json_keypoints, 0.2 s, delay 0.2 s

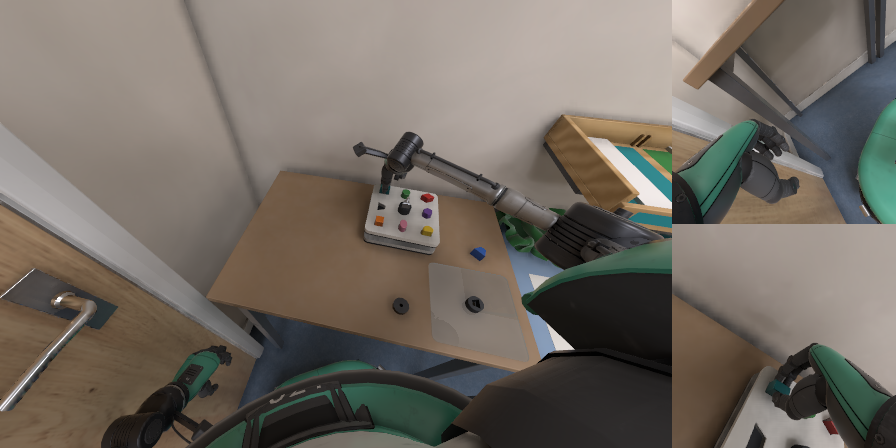R 572 -330 881, 1 1 -100, 86 -51 1, 11, tips 15 32 124, 23 58 125, 6 59 125, -10 42 56, -22 42 51. L 245 238 644, 0 1 -100, -88 47 1, 40, tips 15 -19 125, 21 -74 125, 4 -74 125, -12 -75 122, -27 -77 109. Base. Camera 105 -22 1352, 60 -19 -78, -28 -96 2
{"right": {"points": [570.0, -330.9, 1000.5, 558.4, -321.8, 880.4, 585.0, -337.7, 880.6], "thumb": [15.0, 32.3, 124.3], "index": [23.2, 58.0, 125.2], "middle": [6.1, 58.6, 125.2], "ring": [-10.3, 42.1, 56.0], "little": [-21.8, 41.7, 50.5]}, "left": {"points": [245.2, 236.9, 764.4, 218.4, 252.2, 644.6, 271.4, 223.7, 644.2], "thumb": [14.8, -19.1, 124.6], "index": [20.9, -74.3, 125.3], "middle": [4.1, -74.3, 125.1], "ring": [-12.4, -74.9, 121.7], "little": [-27.4, -77.0, 109.2]}, "base": [0.0, 0.0, 0.000]}

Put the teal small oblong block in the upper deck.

{"right": {"points": [570.0, -331.0, 996.2, 563.2, -324.7, 876.1, 580.4, -334.9, 876.3], "thumb": [17.0, 48.2, 119.3], "index": [21.9, 50.1, 122.4], "middle": [5.7, 51.7, 122.3], "ring": [-10.5, 42.0, 56.5], "little": [-21.0, 40.9, 51.0]}, "left": {"points": [245.3, 236.9, 764.4, 218.5, 252.2, 644.6, 271.5, 223.8, 644.2], "thumb": [15.4, -19.1, 123.8], "index": [20.9, -74.7, 125.3], "middle": [4.1, -74.9, 124.8], "ring": [-12.4, -75.1, 121.7], "little": [-27.5, -76.9, 109.3]}}
